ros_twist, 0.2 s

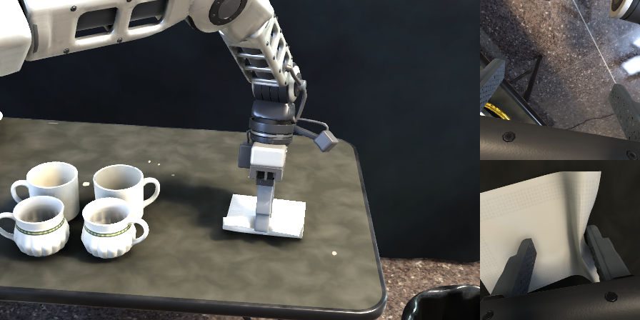R 73 -672 24, -19 23 -96, -61 73 30, 54. L 277 -37 127, 0 0 -100, 0 100 0, 110. Camera -499 -69 616, 62 -59 -51, -67 -74 4

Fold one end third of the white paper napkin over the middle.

right_twist: {linear: {x: 0.006, y: -0.004, z: -0.008}, angular: {x: -0.09, y: -0.08, z: 0.00}}
right_gripper: {position: 0.054}
left_twist: {linear: {x: 0.000, y: 0.000, z: 0.000}, angular: {x: 0.00, y: 0.00, z: 0.00}}
left_gripper: {position: 0.110}
